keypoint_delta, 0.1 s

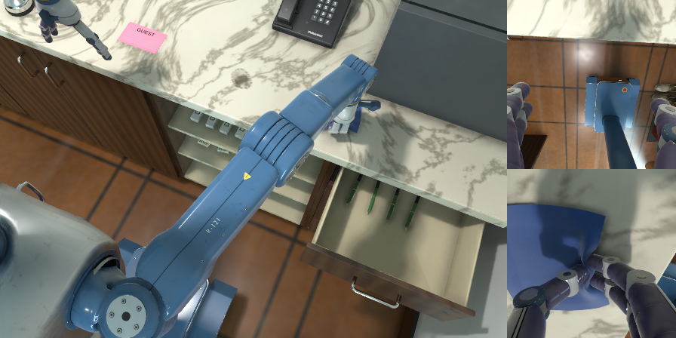R 221 978 548, 1 100 7, -6 7 -100, 0, tips 0 -12 146, 12 3 148, -12 5 147. L -402 786 649, 0 100 0, 92 0 -40, 126, tips 0 75 145, 12 -74 147, -12 -74 147. Camera 1208, 0 92 39, 100 0 0

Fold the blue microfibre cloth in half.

R500504499498500499498500499t500534478i500471482m500474484 L501500501
